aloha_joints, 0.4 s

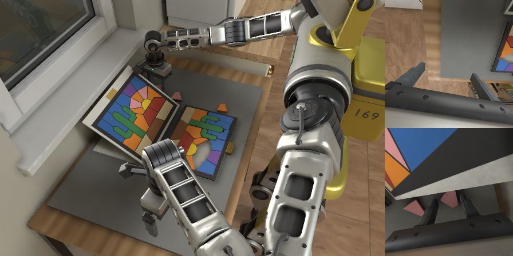R joints 56 16 -53 47 -131 85 125, 569 -199 31, 0 -1 -100, 97 -24 0, 53. L joints 57 90 -68 132 -98 81 33, 296 341 170, 1 0 -100, -18 -98 0, 110. Torso joints 474. Base. Camera 132 637 839, 22 -63 -75, -94 -33 0
[0.990, 1.563, -1.184, 2.299, -1.708, 1.422, 0.568, 1.00, 0.983, 0.280, -0.918, 0.820, -2.288, 1.492, 2.189, 0.48, 0.474, 0.000, 0.000, 0.000]

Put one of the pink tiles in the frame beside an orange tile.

[0.990, 1.563, -1.185, 2.299, -1.708, 1.422, 0.567, 1.00, 0.977, 0.285, -0.917, 0.836, -2.289, 1.489, 2.195, 0.46, 0.474, 0.000, 0.000, 0.000]
